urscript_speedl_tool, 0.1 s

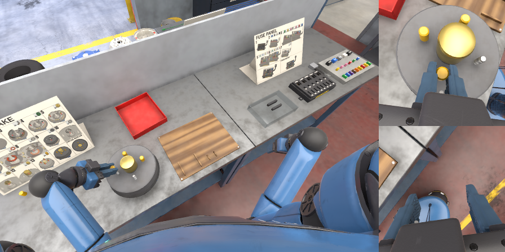R 372 683 313, 5 96 27, 99 0 -17, 69. L -305 688 240, 45 76 46, 71 0 -71, 17. Base. Camera 850, 0 84 54, 100 0 0

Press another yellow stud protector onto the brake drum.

speedl(in_tool([0.000, 0.000, 0.000, 0.00, 0.00, 0.00]), a=5) # right
rq_move(68) # right
speedl(in_tool([-0.013, 0.007, 0.017, 0.00, 0.00, 0.00]), a=5) # left
rq_move(239) # left
set_base([0.000, 0.000, 0.00])
